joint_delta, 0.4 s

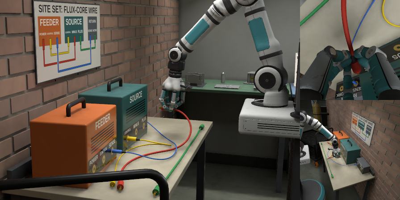R joints 13 11 124 0 38 -16, 497 -99 941, 11 -2 -99, 99 4 11, 16, tips 0 -10 144, 17 0 145, 17 16 143, -13 6 145, -4 -1 140. Torso joints 647. Base. Camera 58 1760 1359, 27 -94 -20, -96 -28 1

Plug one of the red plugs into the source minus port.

R385517526501447442499t500524482i462507468m477476478r527474468l525509477 B500500500
